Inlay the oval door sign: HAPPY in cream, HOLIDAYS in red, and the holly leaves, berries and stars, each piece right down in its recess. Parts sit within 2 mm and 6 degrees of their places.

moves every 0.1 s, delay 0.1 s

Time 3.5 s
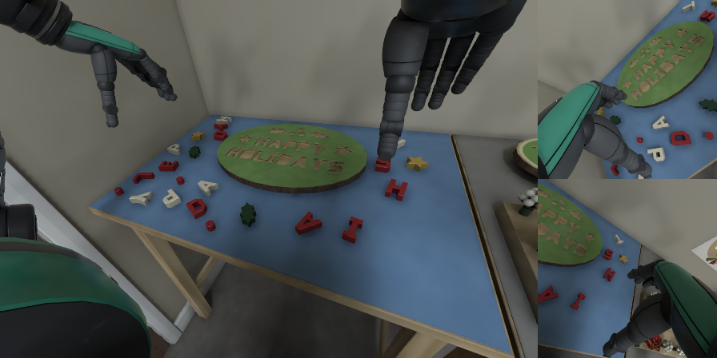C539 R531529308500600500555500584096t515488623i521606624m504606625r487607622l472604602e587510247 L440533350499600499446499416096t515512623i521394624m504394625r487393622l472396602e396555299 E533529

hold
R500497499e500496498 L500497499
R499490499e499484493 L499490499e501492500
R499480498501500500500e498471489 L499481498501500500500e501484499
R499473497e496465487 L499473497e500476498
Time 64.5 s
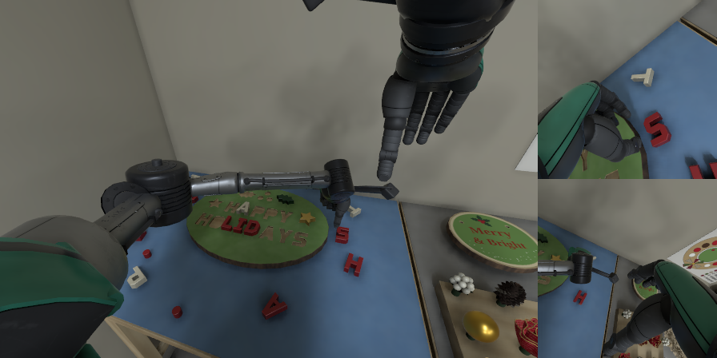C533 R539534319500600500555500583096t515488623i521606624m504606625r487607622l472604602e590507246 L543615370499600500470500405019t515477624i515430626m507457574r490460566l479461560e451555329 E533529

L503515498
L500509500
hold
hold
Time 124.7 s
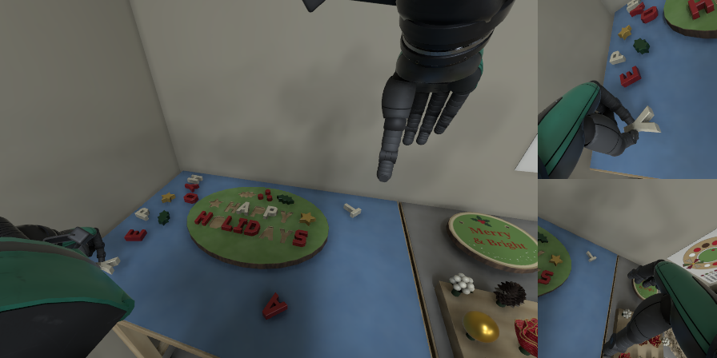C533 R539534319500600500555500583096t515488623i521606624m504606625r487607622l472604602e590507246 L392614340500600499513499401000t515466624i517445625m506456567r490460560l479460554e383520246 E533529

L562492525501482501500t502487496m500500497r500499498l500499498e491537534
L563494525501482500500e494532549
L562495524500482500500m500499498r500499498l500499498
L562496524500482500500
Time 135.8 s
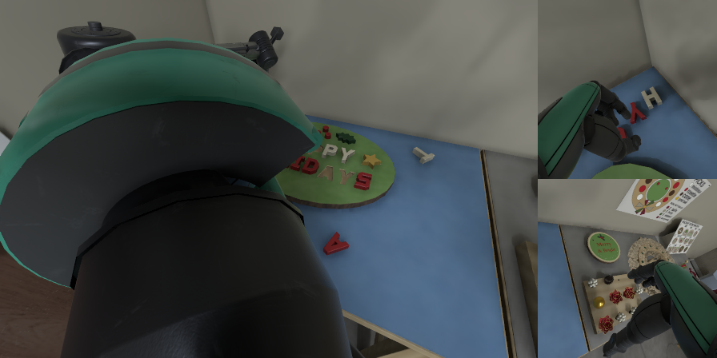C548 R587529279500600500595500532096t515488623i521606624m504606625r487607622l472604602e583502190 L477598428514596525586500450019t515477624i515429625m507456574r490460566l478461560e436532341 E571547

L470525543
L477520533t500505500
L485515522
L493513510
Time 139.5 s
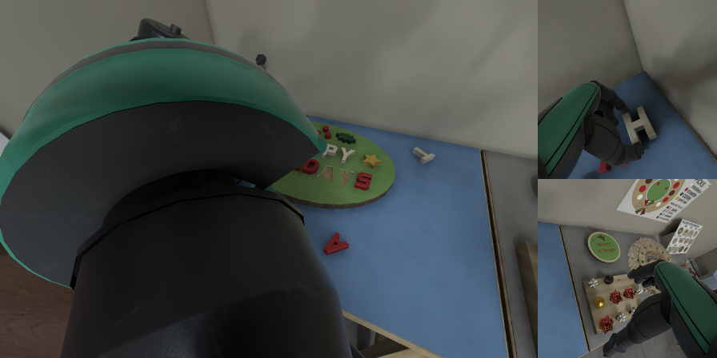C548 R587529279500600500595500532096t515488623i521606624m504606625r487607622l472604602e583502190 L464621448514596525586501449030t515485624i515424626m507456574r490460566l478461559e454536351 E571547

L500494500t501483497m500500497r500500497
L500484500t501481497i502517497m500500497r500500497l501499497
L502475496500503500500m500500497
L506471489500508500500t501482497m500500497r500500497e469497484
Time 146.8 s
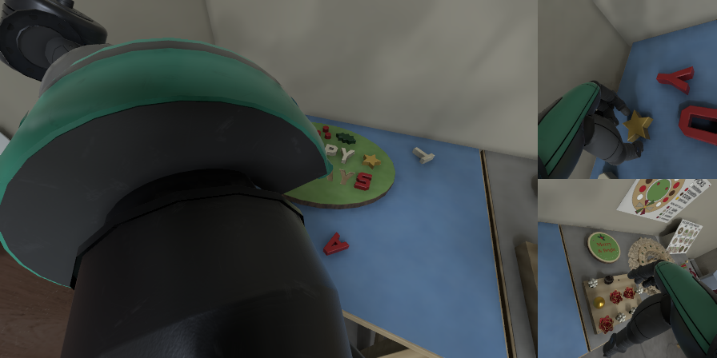C548 R587529279500600500595500532096t515488623i521606624m504606625r487607622l472604602e583502190 L443620423499600500523500403027t515482624i515425626m507456575r490460566l478461559e429521333 E571547

Lt500499500i500501500m499500500
hold
hold
Lt500498500i500503500
Lt500495500i500506500
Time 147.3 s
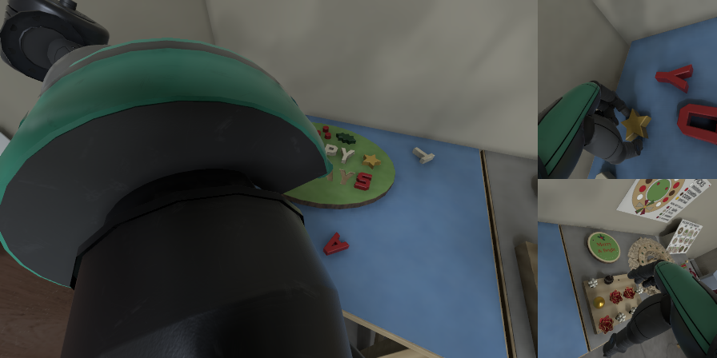C548 R587529279500600500595500532096t515488623i521606624m504606625r487607622l472604602e583502190 L443620423499600500523500403024t515481624i515426626m506456574r490460566l478461559e429522333 E571547

hold
Lt500495500i500506500m501500500
Lt500496500i500506500
Lt500496500i500506500
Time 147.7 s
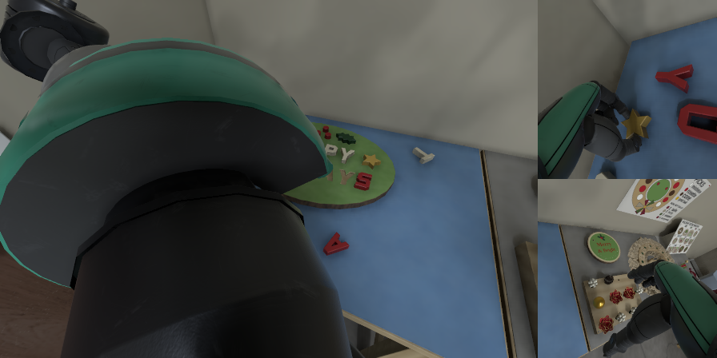C548 R587529279500600500595500532096t515488623i521606624m504606625r487607622l472604602e583502190 L443620423499600500523500403015t515475624i516433626m506457574r490460566l478461559e429522333 E571547

Lt500496500i500506500
Lt500496499i500505498
Lt500490497i501511496m500500497r500499498l501499498
Lt501483495i502516494r500500497
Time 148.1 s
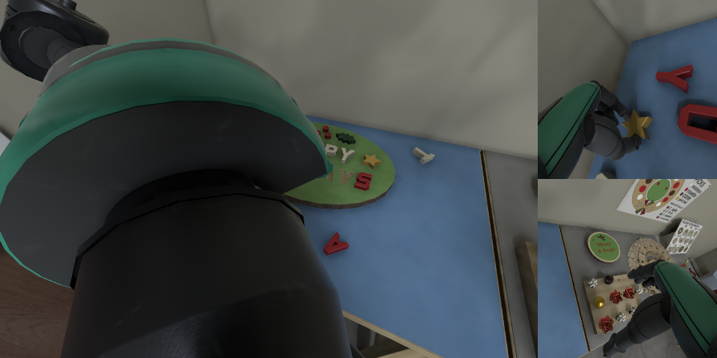C548 R587529279500600500595500532096t515488623i521606624m504606625r487607622l472604602e583502190 L443620423499600500523500403012t515474625i515437626m507456574r490460566l478461559e429522333 E571547

L500498500t502482495i503516495m500500497r500500497l501499497
L500489500i503517494m500500497r500500497
L501478499m500500497r500500497l500500498
L509472495500501500500m500500497r500500497l500500498
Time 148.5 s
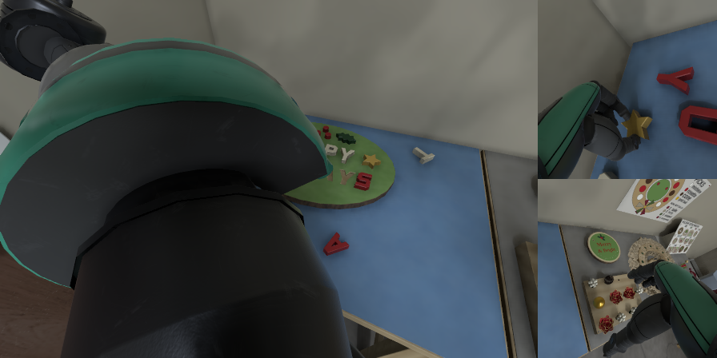C548 R587529279500600500595500532096t515488623i521606624m504606625r487607622l472604602e583502190 L442618423499600500523500403011t515473624i516437625m507456570r490460562l479460556e429521333 E571547

L520472490500502500500m500500497r500500497l500500498e492489487
L539478483500504500500e494492490
L554486476500504500500i502516495m500500497r500499497l500499498e497495494
L563493472500505500500e501498501
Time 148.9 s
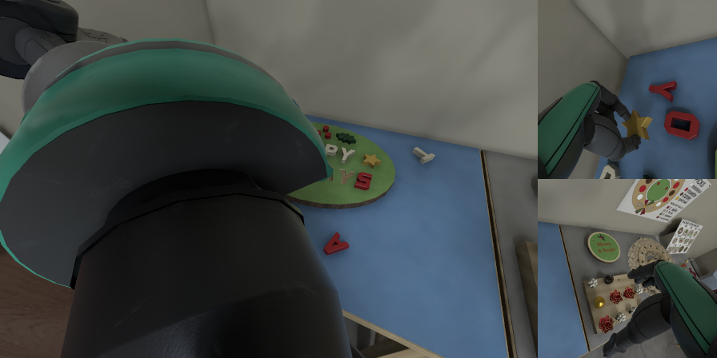C548 R587529279500600500595500532096t515488623i521606624m504606625r487607622l472604602e583502190 L453608418499600500520501402011t515473624i516438625m507456567r490460559l479460554e426516328 E571547

L564498472499505500500m500500497l500499498e504502506
L561501473499505499500
L556504475500504499500m500499498r500499499l500499499
L543505480500503500500
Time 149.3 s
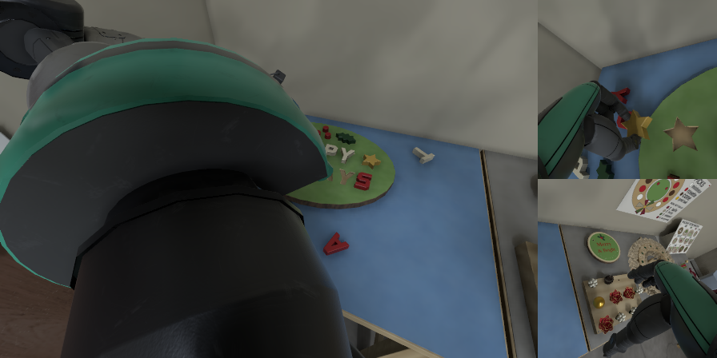C548 R587529279500600500595500532096t515488623i521606624m504606625r487607622l472604602e583502190 L478607407499600500513500401011t515473624i515438625m507456564r490459557l478459552e427517330 E571547

L529507487500502500500
L513511494t501483495r500499499
L505512498499501500500
L500508500
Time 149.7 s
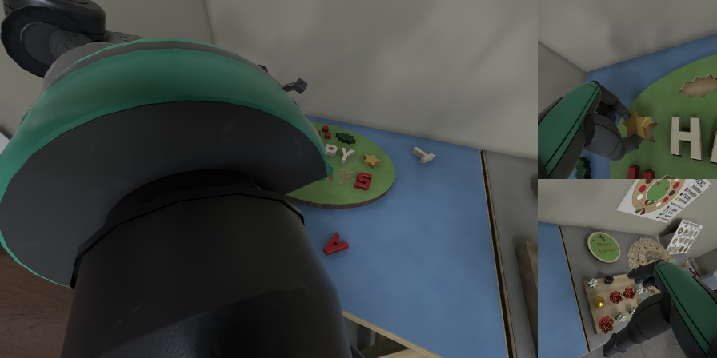C548 R587529279500600500595500532096t515488623i521606624m504606625r487607622l472604602e583502190 L488611402499600501511501401011t515473624i515437625m507455563r490458556l478458551e431519335 E571547

hold
hold
hold
L498504500501500499500
L496508501
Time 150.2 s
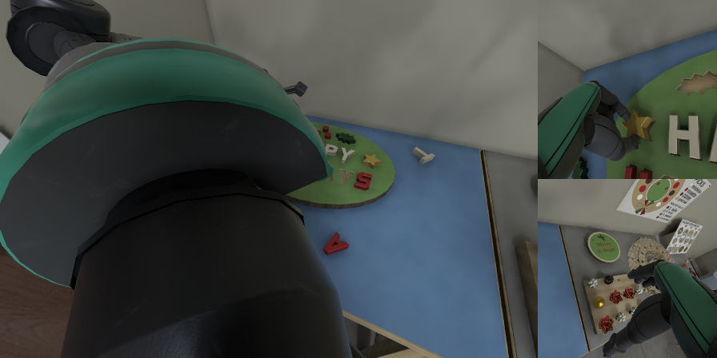C548 R587529279500600500595500532096t515488623i521606624m504606625r487607622l472604602e583502190 L489612402499600500511500401011t515473624i515437625m507455563r490458556l478458551e431520336 E571547

L497509501
L499507501
L500507500
L500507499
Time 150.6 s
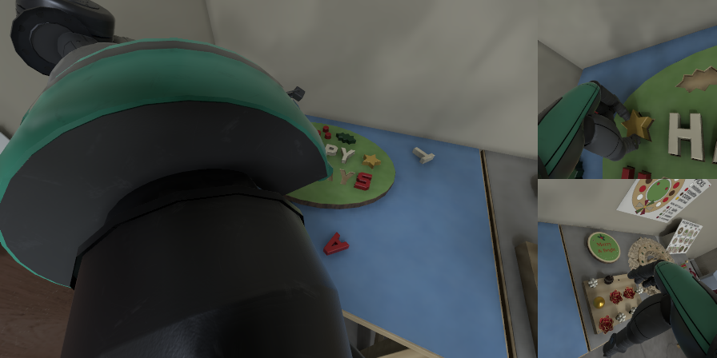C548 R587529279500600500595500532096t515488623i521606624m504606625r487607622l472604602e583502190 L488616403499600501511501401011t515473624i515437625m507455563r490458556l478458551e432520336 E571547

L500505499
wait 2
Lt501487497i502513496
Lt500496499i500504499
Lt500501500i500499500
Lt500501500i500499500
Lt500502500i500498500
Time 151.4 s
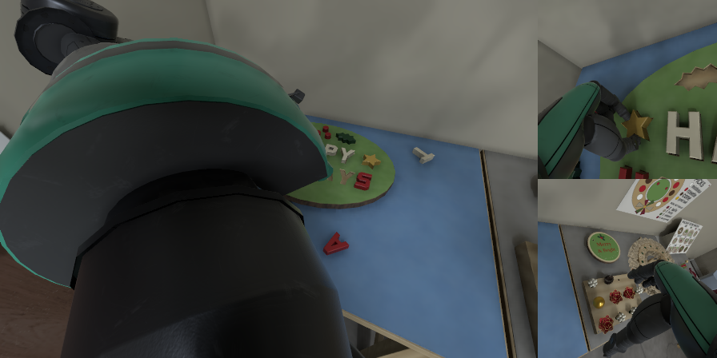C548 R587529279500600500595500532096t515488623i521606624m504606625r487607622l472604602e583502190 L488617403500600501511501401013t515474624i515437625m507455563r490458556l478458551e432521337 E571547

Lt500502500i500497500
Lt500505500i500493500m500500502r500501501l500501501
L500501500t500506500i500492500m500501506r500503503l500500503
Li499492500m500502507r500501506l500501504
Lt500505501i499494500m499501507r500501505l501502506
